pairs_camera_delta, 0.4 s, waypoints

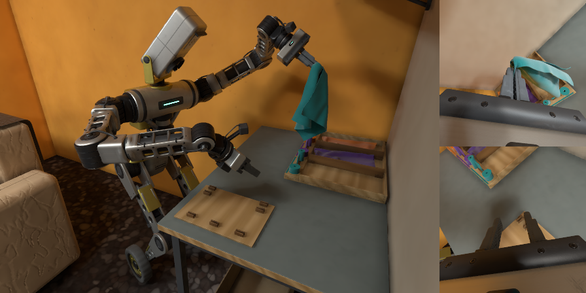R 95 69 824, 66 44 60, 47 39 -80, 42. L 319 -270 899, 73 67 -12, -65 74 15, 2. Base. Camera 1321, -1 -90 -44

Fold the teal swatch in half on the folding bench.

R: position x=+0 y=+0 z=+0 | L: position x=-54 y=-6 z=+17 rotation rx=+9.6 ry=+5.1 rz=+3.2 grip=-2 | base forward=+0 left=+0 turn_left=+0.0
